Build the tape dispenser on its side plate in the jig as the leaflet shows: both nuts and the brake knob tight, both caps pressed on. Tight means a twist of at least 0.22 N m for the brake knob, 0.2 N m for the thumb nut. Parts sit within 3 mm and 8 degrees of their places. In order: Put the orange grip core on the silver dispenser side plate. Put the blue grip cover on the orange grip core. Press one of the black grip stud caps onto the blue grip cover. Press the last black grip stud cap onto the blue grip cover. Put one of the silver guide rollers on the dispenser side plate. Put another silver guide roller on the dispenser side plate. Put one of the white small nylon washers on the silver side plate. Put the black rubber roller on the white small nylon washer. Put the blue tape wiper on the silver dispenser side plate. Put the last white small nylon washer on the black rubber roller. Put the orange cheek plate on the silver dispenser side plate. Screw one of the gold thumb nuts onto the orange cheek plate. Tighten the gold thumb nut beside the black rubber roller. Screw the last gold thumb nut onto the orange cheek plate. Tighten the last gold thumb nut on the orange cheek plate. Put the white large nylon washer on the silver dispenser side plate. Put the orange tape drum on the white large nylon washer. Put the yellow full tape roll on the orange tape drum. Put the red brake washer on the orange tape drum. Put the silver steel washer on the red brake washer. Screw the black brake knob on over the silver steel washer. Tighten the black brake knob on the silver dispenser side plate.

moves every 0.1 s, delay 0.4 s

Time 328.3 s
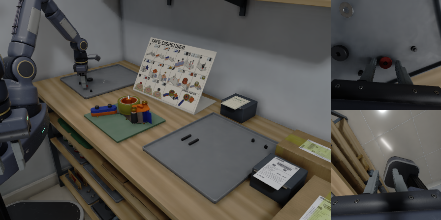C528 R416596361500600500406500466030e357509404 L388648594500600500514500401040e361525559

L500499499500500500479
hold
hold
hold
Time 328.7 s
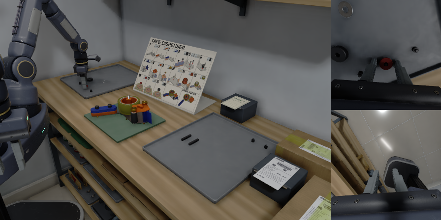C528 R416596361500600500406500466030e357509404 L388648594500600500514500401040e361525559

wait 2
L499499500
L499497500
L499495500
L500492499
L502487497
L504481494
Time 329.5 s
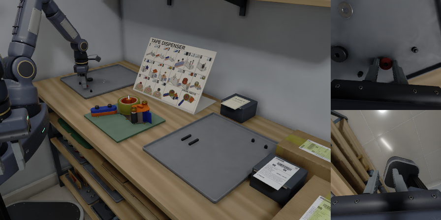C528 R416596361500600500406500466030e357509404 L388648594499600500514500401029e361525559

L506473490
L509468486
L514464483
L519466480
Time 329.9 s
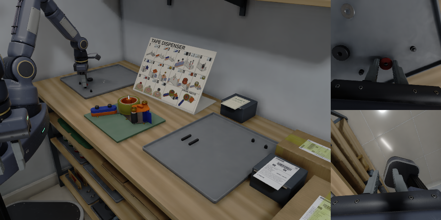C528 R416596361500600500406500466030e357509404 L389643593500600500514500401029e359522556

L525473475
L531480469
L536488464
L539493461
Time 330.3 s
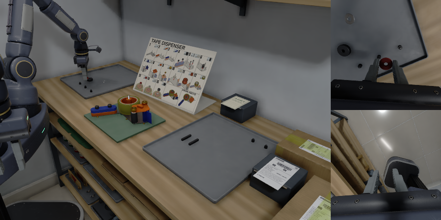C528 R416596361500600500406500466030e357509404 L393631588500600500514500401029e354517547

L541496460
L542496459
L540498460e519507509
L539499460
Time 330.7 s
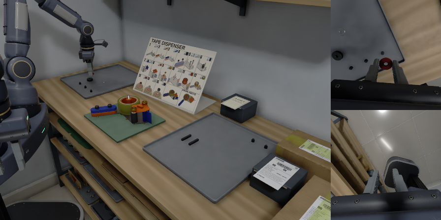C528 R416596361500600500406500466030e357509404 L407624575499600500514500401029e354516545

L538499459
L540497456
L541497455
L540498458
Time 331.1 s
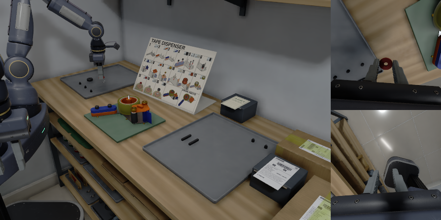C528 R416596361500600500406500466030e357510404 L424622557499600500514500401029e363519549

L539498460
L537498464500500499500
L531499470
L523501477
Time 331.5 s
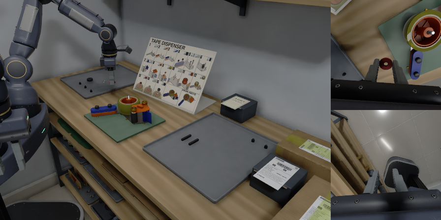C528 R417596361501600500406500466030e357510404 L441622539499600500514500401029e377523548

L513503487
L505504494
L501504498
L500505499
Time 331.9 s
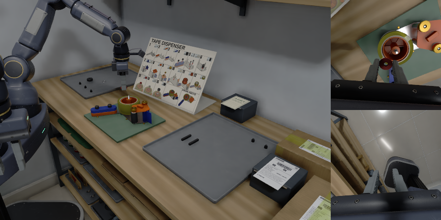C528 R417596361500600500406500466030e357509404 L456622524500600500514500401029e389528545

L500505499
L499504499
L499502499
L499501500
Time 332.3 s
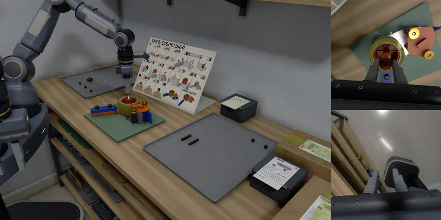C528 R416596361500600500406500466030e357509404 L458623523500600500514500401029e392529544

hold
hold
hold
L500500499
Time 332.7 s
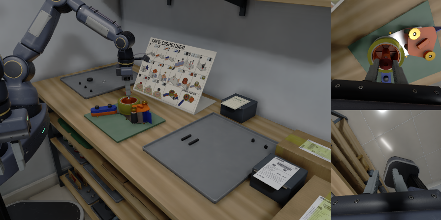C528 R416596361500600500406500466030e357509404 L458625522500600500514500401029e392529544

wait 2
L498501500
L498502500
L499503500
L499503500
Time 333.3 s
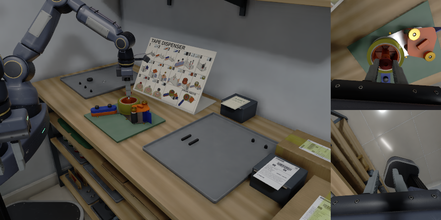C528 R417596361500600500406500466030e357509404 L458626522500600500514500401029e393530544

L500503500
L499502500
L499502500
L499502500
